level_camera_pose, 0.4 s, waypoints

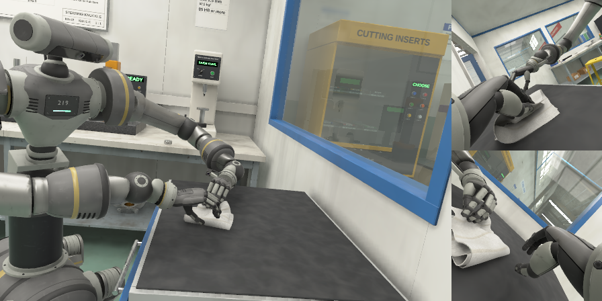R -7 333 774, 57 80 20, 75 -60 26, 27, tips 13 19 105, 17 59 105, 3 59 105, -10 60 102, -23 61 91. L -19 353 918, -36 73 -58, 7 64 77, 0, tips 12 -38 104, 18 -41 105, 3 -40 106, -11 -38 102, -23 -39 92. Camera 383, 2 20 98, 99 -12 0
R498583443557580520575440526027t500500500i500500500m500500500r500500500l500500500 L495588480464573442507564577000t500500500i500500500m500500500r500500500l500500500

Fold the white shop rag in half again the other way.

L495587480465573441506565576023t501520500i499483500m500483498r500482500l499482500
